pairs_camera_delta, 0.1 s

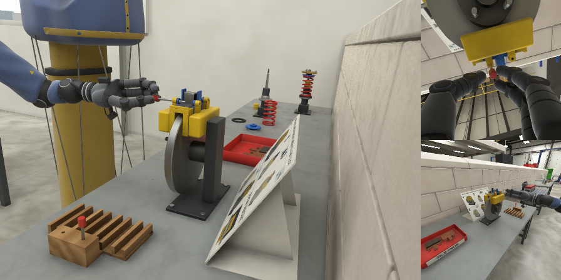R -167 -122 858, 96 10 -27, 28 -56 78, 16, tips 0 -20 176, 15 19 178, -15 17 178. Base. Camera 463, 6 -95 -31

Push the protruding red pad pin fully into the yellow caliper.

position x=-13 y=-2 z=+6 thumb thumb_x=+0 thumb_y=+0 thumb_z=+0 index index_x=+0 index_y=+0 index_z=+0 middle middle_x=+0 middle_y=+1 middle_z=+0 | base forward=+0 left=+0 turn_left=+0.0
